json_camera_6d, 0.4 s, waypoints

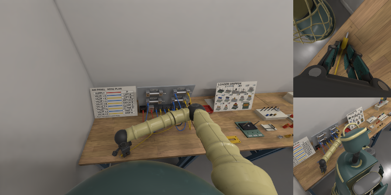R -155 406 725, -5 75 66, -53 -58 62, 24. Head 6 43. Camera 813, 0 -73 -68
{"arm": {"position": [-0.155, 0.406, 0.725], "rotation": [-0.849, 0.317, -0.424, -0.527, -0.581, 0.620], "gripper": 0.024}, "head": [0.098, 0.751]}

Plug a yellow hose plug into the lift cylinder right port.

{"arm": {"position": [-0.154, 0.405, 0.726], "rotation": [-0.849, 0.317, -0.423, -0.526, -0.582, 0.620], "gripper": 0.016}, "head": [0.096, 0.749]}
